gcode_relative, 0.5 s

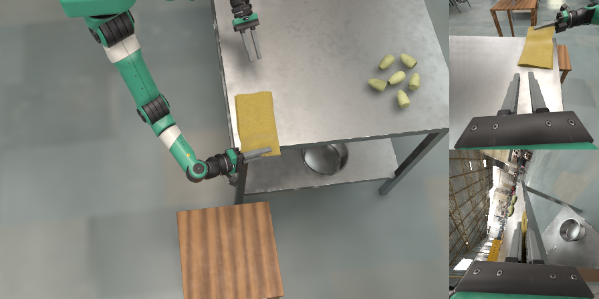R 416 -454 846, 96 23 -16, -9 -29 -95, 6. L 419 -128 906, 18 -83 -53, -98 -22 0, 18. Base. Camera 196 -1057 2316, 5 39 -92, 99 -12 1

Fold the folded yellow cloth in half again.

T1 G91 G1 X0.3 Y23.5 Z34.2 A-19.8 B-2.4 C1.7 S5.5
